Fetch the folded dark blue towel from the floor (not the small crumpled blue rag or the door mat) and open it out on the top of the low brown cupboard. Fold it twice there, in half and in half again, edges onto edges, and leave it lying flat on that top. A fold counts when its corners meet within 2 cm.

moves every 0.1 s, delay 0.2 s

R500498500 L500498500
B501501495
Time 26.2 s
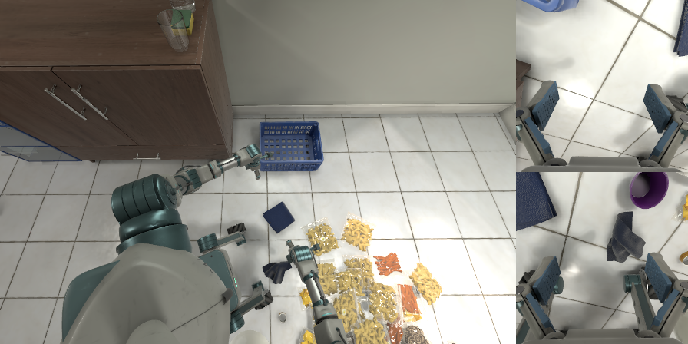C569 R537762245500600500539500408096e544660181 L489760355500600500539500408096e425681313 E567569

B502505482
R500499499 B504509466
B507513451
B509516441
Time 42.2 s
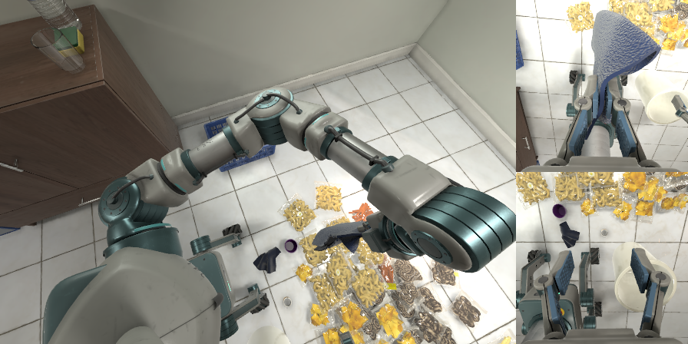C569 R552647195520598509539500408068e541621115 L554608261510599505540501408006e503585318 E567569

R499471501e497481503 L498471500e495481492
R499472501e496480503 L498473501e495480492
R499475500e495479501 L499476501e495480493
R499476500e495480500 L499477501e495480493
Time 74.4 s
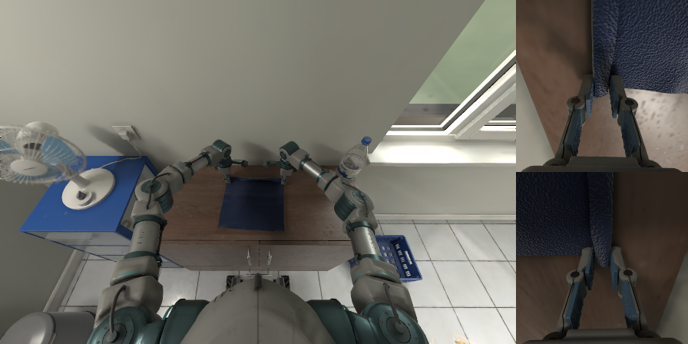C555 R529708386500600500504500600024e572644319 L458708388500600500497500400024e417632322 E500555

R500497511503499500500 L501497510506501500500
R500495513 L501494512
R501490512501500500500 L500489512
R500477505 L500477505
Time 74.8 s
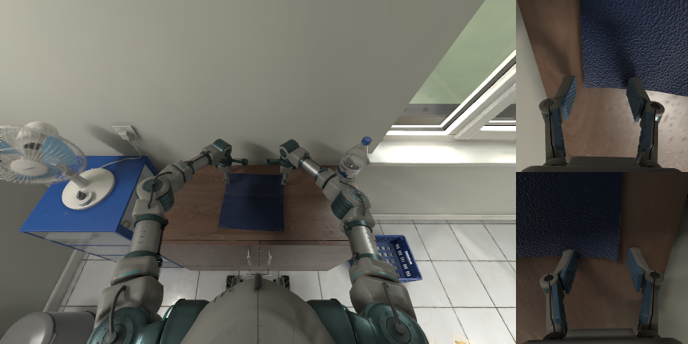C555 R529708391500600503503497600060e569643320 L459707393500600507497507400060e418631322 E500555

R500465497500500500488 L501465497500499500488
R500464490498500500500 L500465490496500500500
R500472487496500500500 L500473487492500500500
R501485491 L500486491493500500500
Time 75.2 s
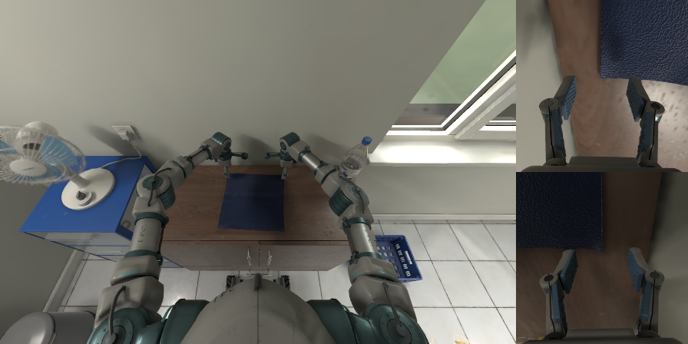C555 R529699393500600504503496600058e568638321 L459699396500600508497508400059e419627322 E500555

L500495497
hold
hold
hold
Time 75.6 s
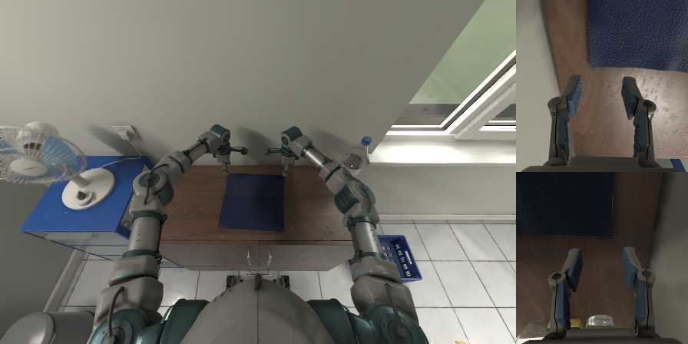C555 R529692391500600501503499600048e571636321 L459692393500600500497500400048e420624323 E500555

hold
hold
R495514499499501500500 L503514499
R490530499 L506530500499500500500
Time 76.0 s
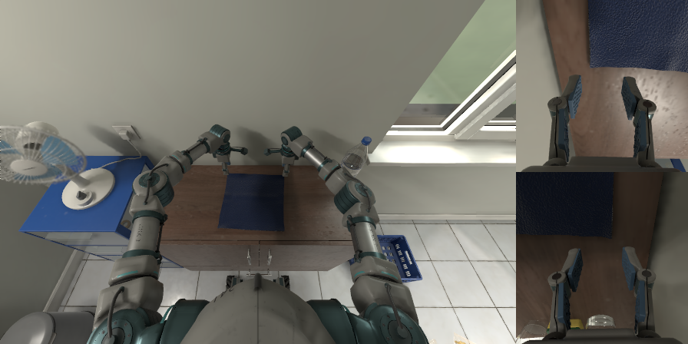C555 R529692391500600500503500600048e570636321 L459692393500600500497500400048e420624323 E500555

R488537500499500500500 L508537500499501500500
R489533500499500500500 L507533501499501500500
R493525498 L504524499
R498515498500500500493 L502515497500500500492
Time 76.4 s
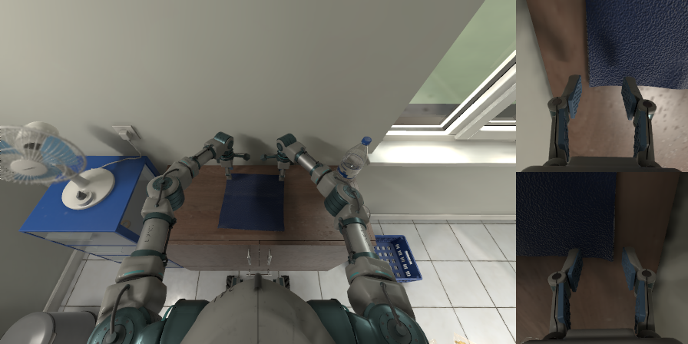C555 R525705391500600498504502600048e564640321 L461705394500600498496498400048e426631323 E500555

R500505496 L500506496
R501503495501501500487 L500503494501500500485
R501504496500501500500 L500503496
R501504497500500500490 L500504497500500500490e501499501
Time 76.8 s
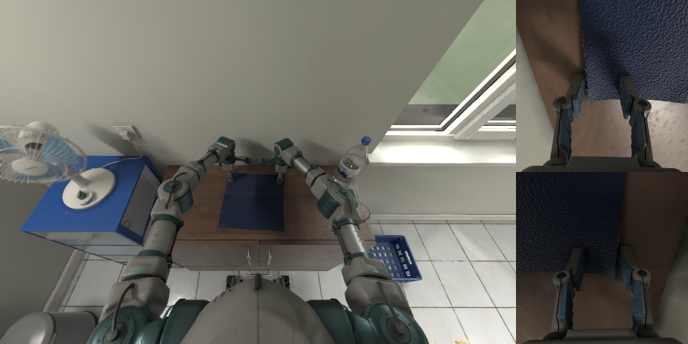C555 R523710392500600497504503600039e558643322 L462710394500600497496497400038e432635325 E500555

R501503496499500500500e500499501 L500504496499500500500
R501504496499500500492 L500504496500500500492
R501504496 L500504496500500500500
R501504496500500500492 L499504496500500500493
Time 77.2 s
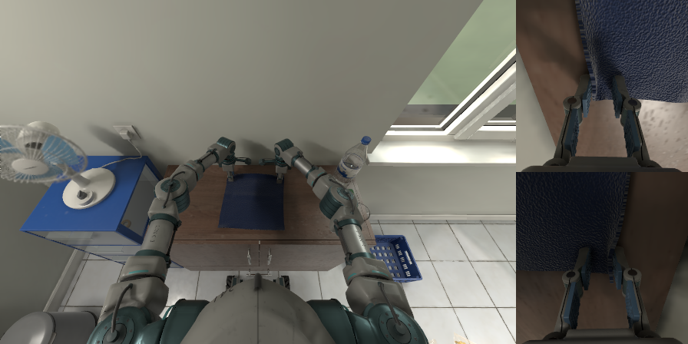C555 R523710390500600496504504600023e560643322 L462709393500600496496496400023e430634325 E500555

R501504495 L500504494
R501504494500500500492 L500504494500500500492
R501504493500500500493 L499504494500500500492
R501505493 L499505493500500500494
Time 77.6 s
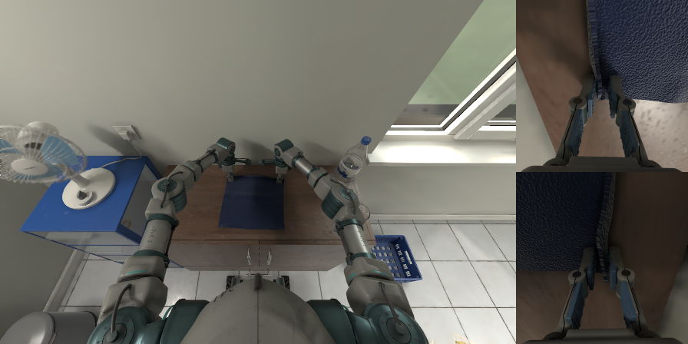C555 R523710389500600496504504600013e562643322 L462709391500600496496496400013e428633324 E500555

L499505494500500500495
R501505496 L499505496499500500495
L499505497499500500495
hold
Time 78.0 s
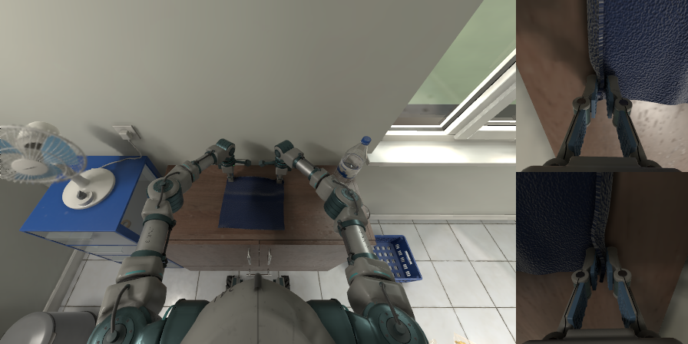C555 R523709388499600497504503600009e564643321 L462709390500600497496497400009e425633324 E500555

hold
hold
R500487487500500499500 L498487488500500501500
R498470477 L497469477
R497462470501500500495 L496462468501499500500
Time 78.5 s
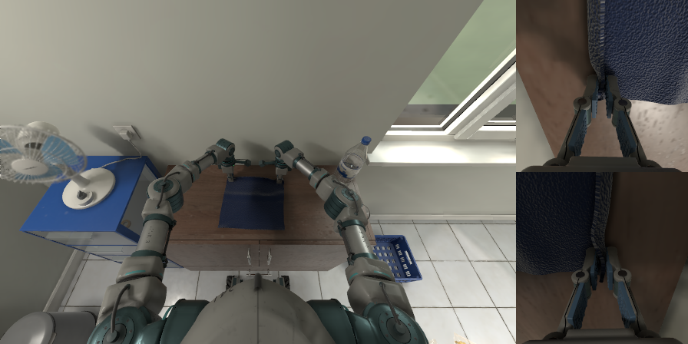C555 R523709388499600497504503600009e564643321 L462709390501600496496497400008e425633324 E500555

R496462463501500500500 L496461463
R495468457501500500500 L495468457501500500500e465481489
R495476454 L496475454e466484486
R495486453500499500500 L496485451500499500500e469491485
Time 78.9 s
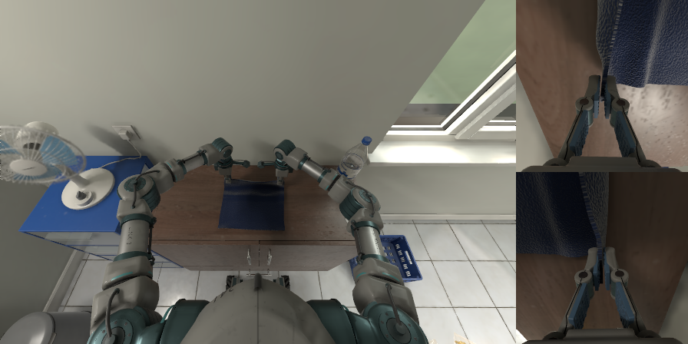C555 R522696375500600498504502600004e577642318 L461696378500600498496498400004e407625320 E500555

R495494453 L495493451e474496486
R495502455500500500500 L495502454e477501486
R495509458 L496510457499500500500e482506488
R496515463 L497516462e486508490
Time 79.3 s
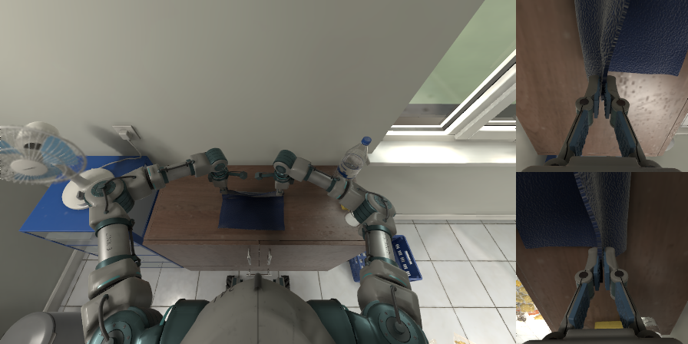C555 R519690356500600500503500600003e587643314 L459689358500600501497501400004e393620314 E500555

R497519468 L497519468e492511493
R498521475 L498520475e493511494
R498520480e503509494 L498521480500500500500e496511496
R499520485 L499520485
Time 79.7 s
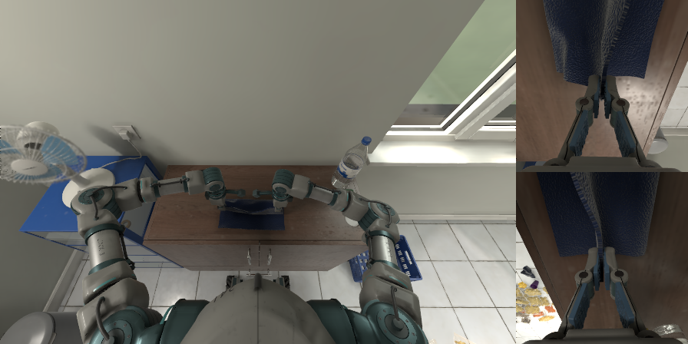C555 R517696340500600500503500600003e591648310 L457696342500600500497500400004e387623309 E500555

R500517489 L499518488
R500511493 L500511493
hold
hold
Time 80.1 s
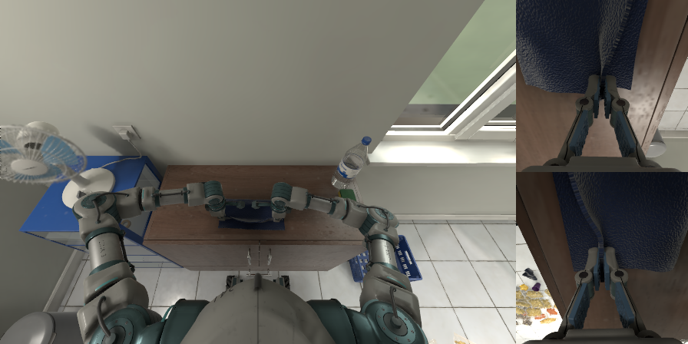C555 R517705334500600500503500600003e592653308 L457705335500600500497500400004e385627307 E500555

hold
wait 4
R501500500500500500513 L501499500500500500512
hold
R501499499
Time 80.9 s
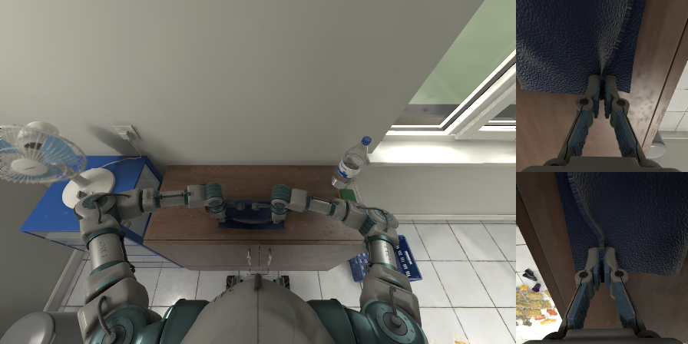C555 R516706333500600500503500600003e592653308 L457706335500600500497500400004e385628307 E500555

hold
R500498496501500500522 L500498496500500500522
R500499491 L500498491
R500500488500500500536 L500499487500500500536
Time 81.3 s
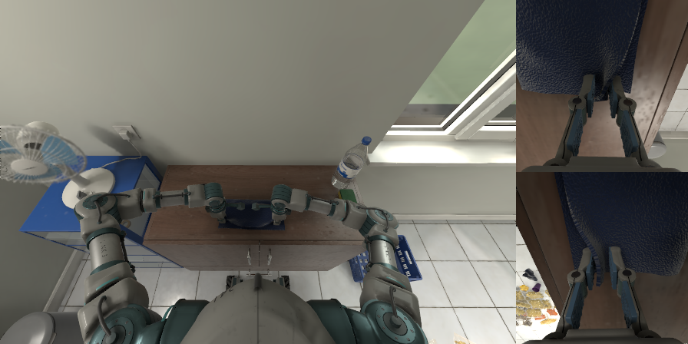C555 R517706333500600500503500600017e592653307 L457706335500600500497500400016e385628307 E500555

R500499487 L500500486
R500497485 L500498485
R501494484 L500494484
R501485488 L500484488
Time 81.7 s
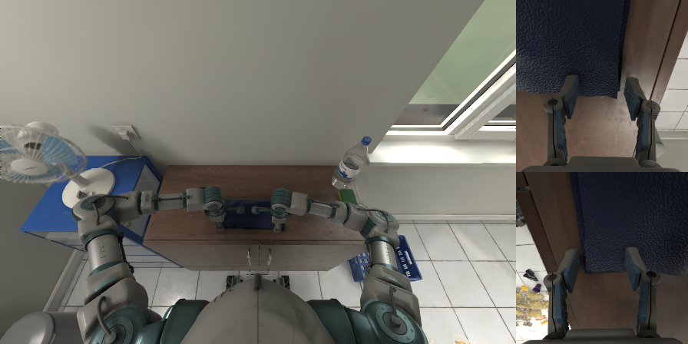C555 R516706329500600500503500600061e593654307 L457706331500600500497500400060e384628306 E500555

R500471496 L501470497
R500470501500504500500 L501470502
R501482501500512500500 L501483502e500489502
R501493501499517500500 L500494501500500501497
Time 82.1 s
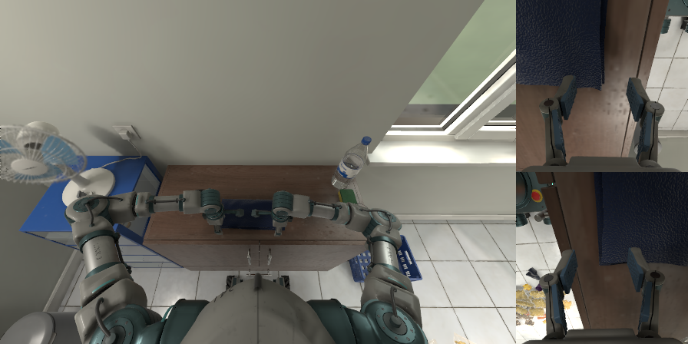C555 R516700325500600500503500600060e594652307 L457699327500600500497500400060e382626305 E500555

R501496500499518500500 L501497500
R502496500500519500500 L501498500500500500500
R502496499501519500500 L501497500
R501496499500518500497 L500497500
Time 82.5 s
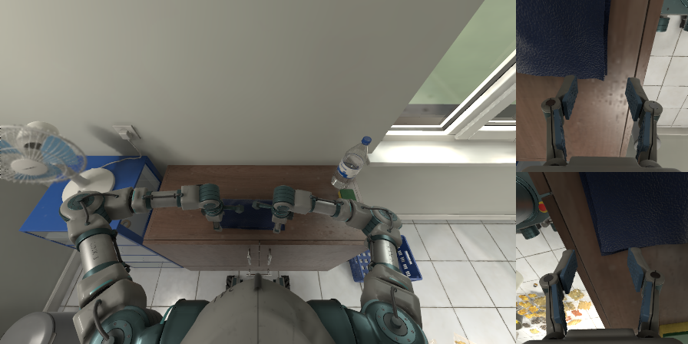C555 R517695325500600500525500597060e593652308 L457695327500600500497500400057e382622306 E500555

R501496499500518500500e501492503 L500497500
R502496500500519500500e503486505 L500497500
R502496500500519500500 L501497500500500500497
R502496499500518500500 L501497500
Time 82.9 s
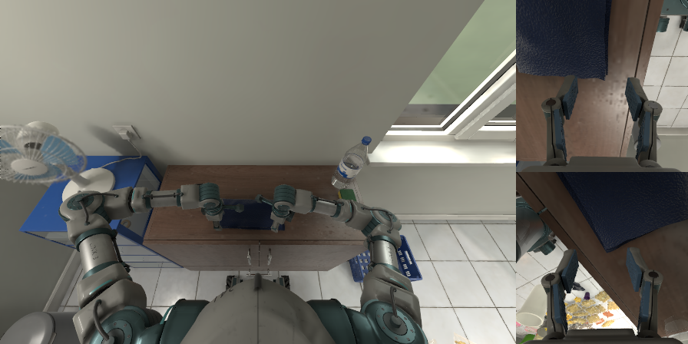C555 R517694326500600500551500586057e594651308 L457695328500600500497500400057e382622306 E500555

R501495499500518500500 L501496501
R501495500500518500500e501498501
R501496500500518500500e503491503 L500497500
R502496500500518500500e503492502 L500497500500500500497
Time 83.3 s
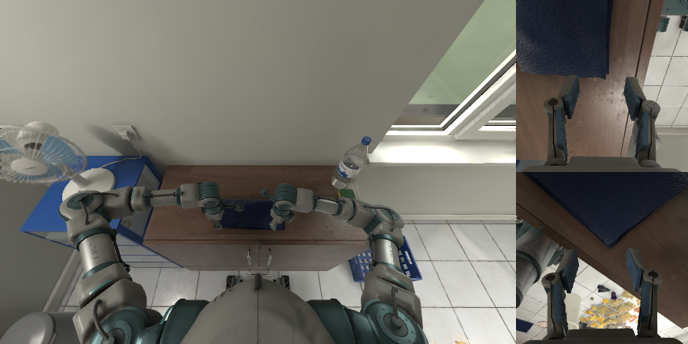C555 R518692326500600500574500568057e594650308 L457694329500600500497500400054e382622306 E500555

R502496499500519500500 L501497500
R502496499500519500500 L501497500
R501496500500518500500 L500496500
R501496500500518501497 L500496500
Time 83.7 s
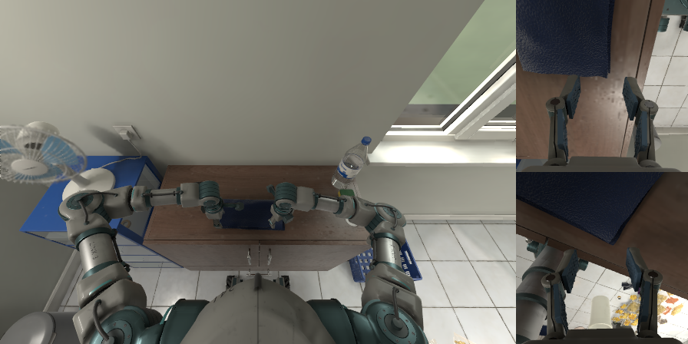C555 R518691326501600500590500544057e595648309 L457693329500600500497500400051e382622306 E500555

R502496499500518500500e503493502 L501497500
R502495499500518500500e503488504 L501497501501500500497
R501495500500519500500e502494502
R501497500500514500500 L500498500500500500500
